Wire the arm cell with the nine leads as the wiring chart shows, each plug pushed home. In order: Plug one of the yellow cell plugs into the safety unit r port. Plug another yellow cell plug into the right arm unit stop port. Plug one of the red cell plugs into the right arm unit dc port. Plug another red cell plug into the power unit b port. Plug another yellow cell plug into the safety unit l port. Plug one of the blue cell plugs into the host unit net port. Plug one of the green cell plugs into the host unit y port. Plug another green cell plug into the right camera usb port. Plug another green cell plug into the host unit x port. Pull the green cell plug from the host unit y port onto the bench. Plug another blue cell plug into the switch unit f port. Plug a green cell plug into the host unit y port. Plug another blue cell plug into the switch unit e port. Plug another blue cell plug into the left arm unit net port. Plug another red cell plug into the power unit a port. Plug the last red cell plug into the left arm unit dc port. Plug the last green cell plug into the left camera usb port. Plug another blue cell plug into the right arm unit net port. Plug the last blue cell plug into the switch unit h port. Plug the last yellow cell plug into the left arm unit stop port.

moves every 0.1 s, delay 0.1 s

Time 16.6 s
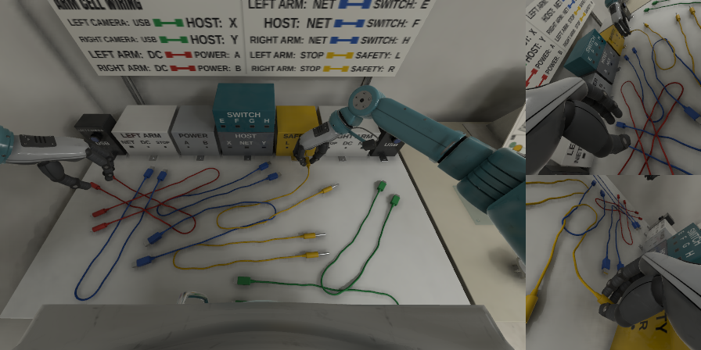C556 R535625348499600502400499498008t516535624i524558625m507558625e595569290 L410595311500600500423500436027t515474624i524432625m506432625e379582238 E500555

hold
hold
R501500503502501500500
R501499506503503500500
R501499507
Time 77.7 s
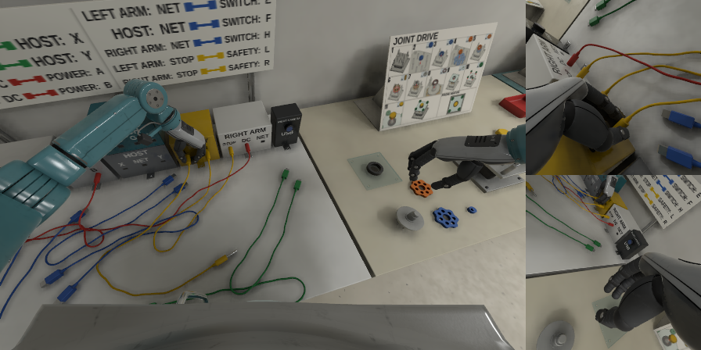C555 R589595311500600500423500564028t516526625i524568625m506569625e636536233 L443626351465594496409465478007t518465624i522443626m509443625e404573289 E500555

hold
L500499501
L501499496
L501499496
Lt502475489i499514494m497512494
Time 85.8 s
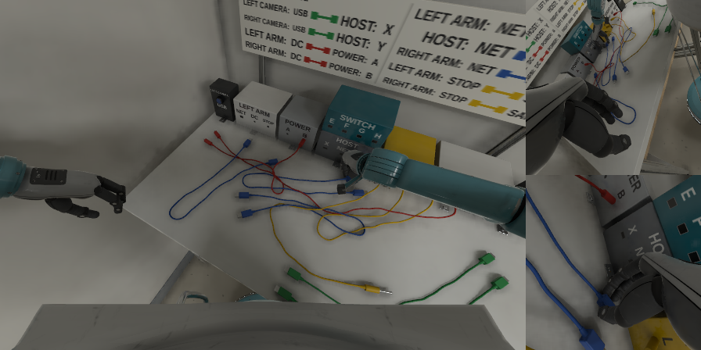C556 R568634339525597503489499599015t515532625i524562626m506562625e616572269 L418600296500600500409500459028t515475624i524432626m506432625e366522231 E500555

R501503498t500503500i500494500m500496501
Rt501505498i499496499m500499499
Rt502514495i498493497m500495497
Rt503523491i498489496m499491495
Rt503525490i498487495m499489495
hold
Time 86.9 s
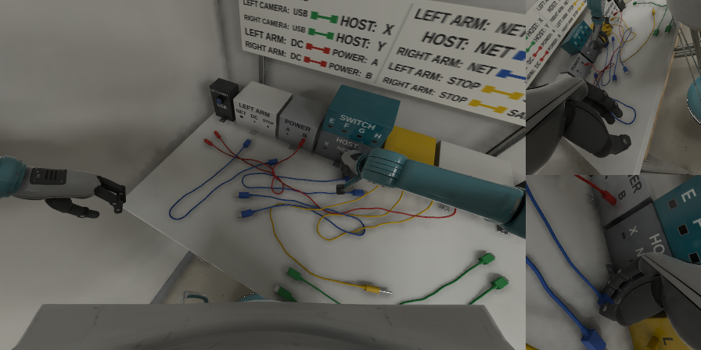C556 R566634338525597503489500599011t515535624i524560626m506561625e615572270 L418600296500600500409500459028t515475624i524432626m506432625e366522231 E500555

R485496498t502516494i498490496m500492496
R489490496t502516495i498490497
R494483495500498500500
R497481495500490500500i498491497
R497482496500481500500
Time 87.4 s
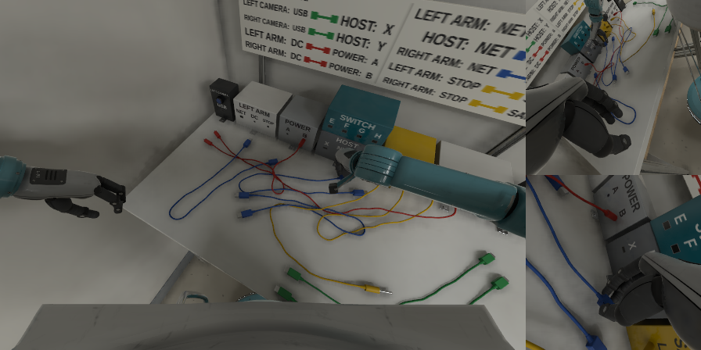C556 R561628336525597503486500599011t515534624i524560626m506560625e614572271 L418600296500600500409500459028t515475624i524432626m506432625e366522231 E500555

R497484498500475500500
R496486499499472500500t502519494i498491497
R496487502499471500500t503521492i498490496m499491496e513479495
R496489505500471501500t503523491i498488496m499490496e510480498
R496494509499471501500t503524490
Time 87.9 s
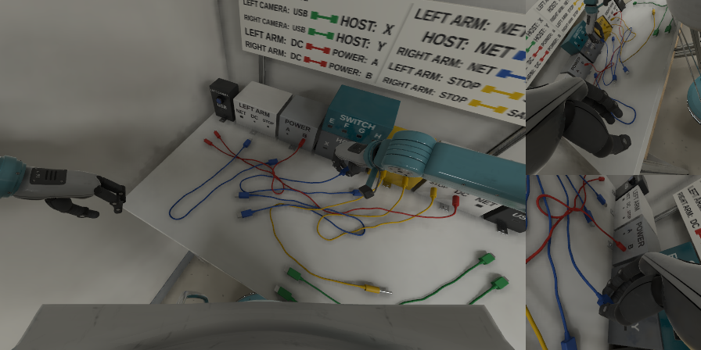C556 R559620336521597515441501581011t515535624i524560625m506560625e621563268 L418600296500600500409500459028t515475624i524432626m506432625e366522231 E500555

R497499511499472500500i498487495
R498503514500475500500m500489495
R499506514500479500500
R500511513500487500500
R502514512
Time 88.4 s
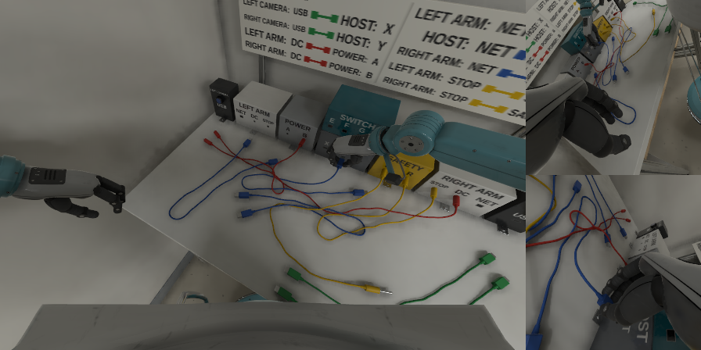C556 R558621343513597522412501548010t515535624i524560625m507561625e621558271 L418600296500600500409500459028t515475624i524432626m506432625e366522230 E500555

R502511507
Rt502517494i498491497m499492496
Rt502516495
Rm499492497
hold
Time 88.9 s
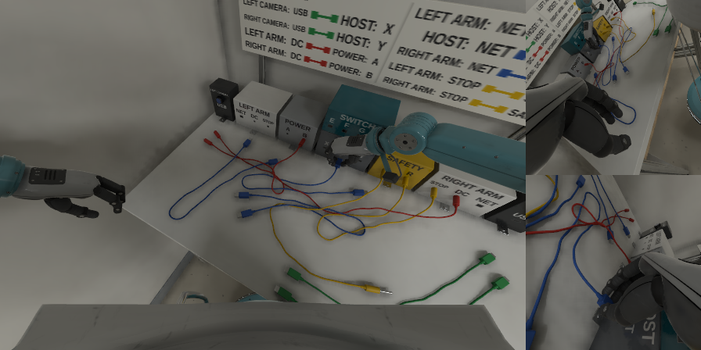C556 R558624346512597522411501546011t515534624i524560625m506560625e619559273 L418600296500600500409500459028t515475624i524432626m506432625e366522231 E500555

R501500502501502500500
R502499505502503500500
R503499506502503500500
R503500506
R503500506
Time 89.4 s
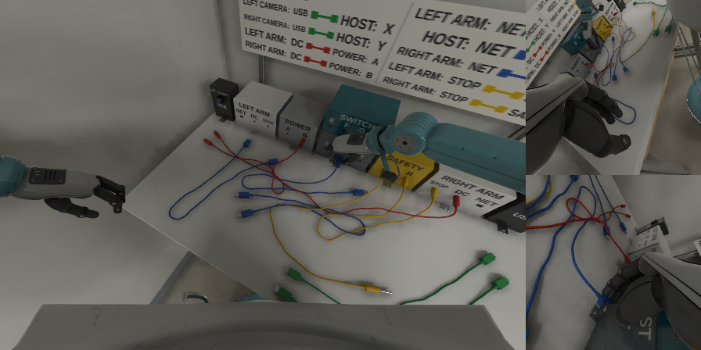C556 R559624348513596524413500550011t515534624i524560625m506560625e619559273 L418600296500600500409500459028t515475624i524432626m506432625e366522230 E500555

R503500505
R502500503
R502500502t502518493m500492496
R501500502500500500500t503521492i498489496m499491495
R501500501t503523491i498488496m499490495
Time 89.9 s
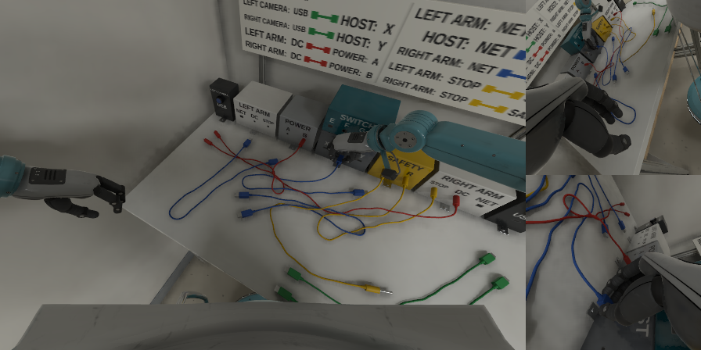C556 R560624349513596523413500549011t515535624i524560625m507561625e619560274 L418600296500600500409500459028t515475624i524432626m506432625e366522231 E500555

R501500501t503527488i497485494m499487494
R503499503t504532485i496483493m499485493
R504499506500499500500
R505499508t504532485
R506499508i497482493
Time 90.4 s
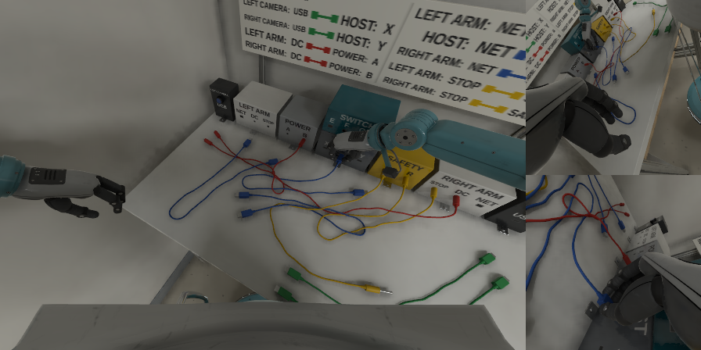C556 R560624350512597523413500548010t515535624i523560626m505560625e618560274 L418600296500600500409500459028t515475624i524432626m506432625e366522231 E500555

R508499509
R509500510501500499500
R508500508
Rt501531485i497481492
hold
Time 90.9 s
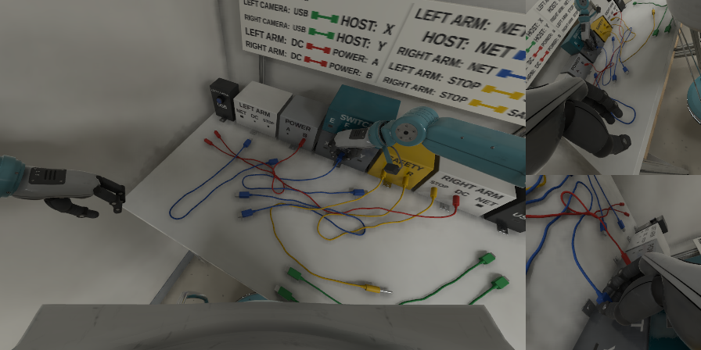C555 R561624352512597523412500547010t517536624i523561626m505560625e618560275 L418600296500600500409500459028t515475624i524432626m506432625e366522231 E500555

hold
R502500501
R498500496
R498500496501500500500
Rt501524490i499486495m500488495
R499500499t501508497i500495498m500496498
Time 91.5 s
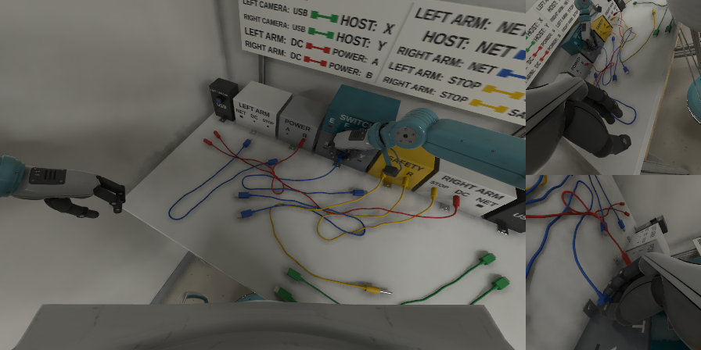C556 R561624351513596524412500548010t515536624i522561626m505560625e618559274 L418600296500600500409500459028t515475624i524432626m506432625e366522230 E500555

R499499499t501500500i500501500m500500499
R499490495t501499500i500502500m500501500
R500480489t501499500i500502500m500502500
R509475480499502500500t501498500i500502500m500503500e516483484
R519477470499503500500t500493500i500506500m501507500
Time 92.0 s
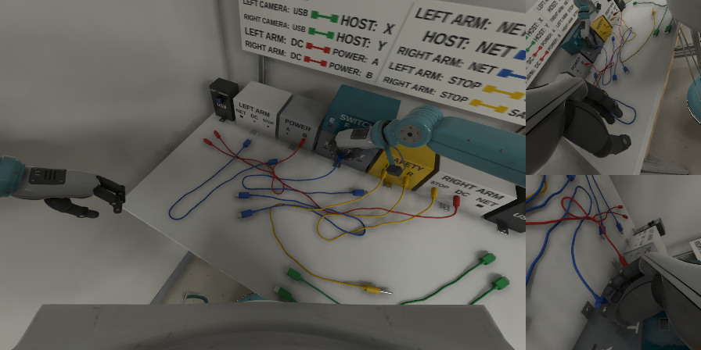C556 R561620349513596524412500548013t516534624i523563626m505562625e620558273 L418600296500600500409500459028t515475624i524432626m506432625e366522230 E500555

R530484462498505501500t500492500
R538493457497507502500i501504500
R541498456497509502500
R542500456497510502500
R542500456497510502500t499499500m501500500
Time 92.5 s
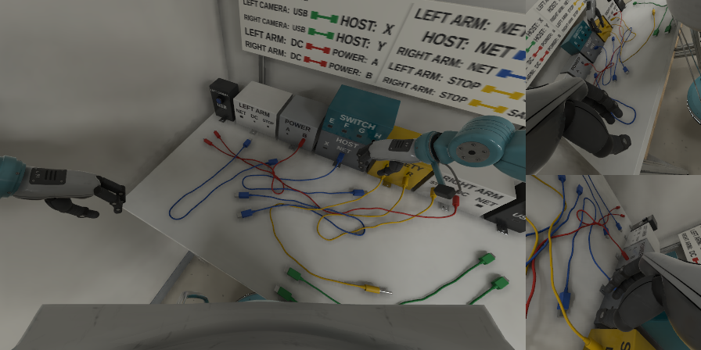C556 R579613327513597519419499559028t516526624i523569626m506568625e634545246 L418600296500600500409500459028t515475624i524432626m506432625e366522231 E500555

R542499456497510502500
R542499456497511502500
R541499457497512502500
R542499457497512503500e493474455
R543500457497511503500e490478455
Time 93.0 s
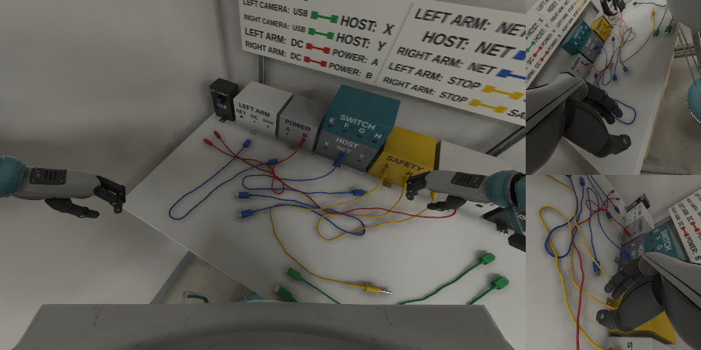C556 R599612305513598513431499572029t515525624i524569626m507568625e635532224 L418600296500600500409500459028t515475624i524432626m506432625e366522231 E500555

R544500458498511502500e488484456
R544501457498510502500e486492458
R543504457498510503500e484501458
R541507457498509503500e483509460
R536510462498507502500
